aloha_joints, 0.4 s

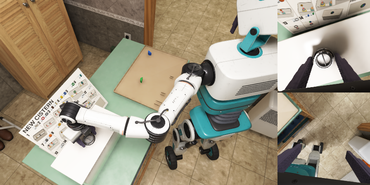R joints 122 48 -84 115 123 -107 73, 335 -191 1179, 0 0 -100, 0 -100 0, 128. L joints 81 138 -83 73 -84 93 -22, -54 742 1016, 0 0 -100, 67 -74 0, 63. Torso joints 397. Base. Camera -397 571 1849, 54 -11 -83, -21 -98 0
[1.421, 2.410, -1.446, 1.272, -1.470, 1.629, -0.390, 0.49, 2.127, 0.837, -1.461, 2.007, 2.151, -1.863, 1.279, 1.00, 0.397, 0.000, 0.000, 0.000]

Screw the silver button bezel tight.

[1.421, 2.410, -1.446, 1.272, -1.470, 1.628, -0.432, 0.33, 2.127, 0.837, -1.461, 2.007, 2.151, -1.863, 1.279, 1.00, 0.397, 0.000, 0.000, 0.000]
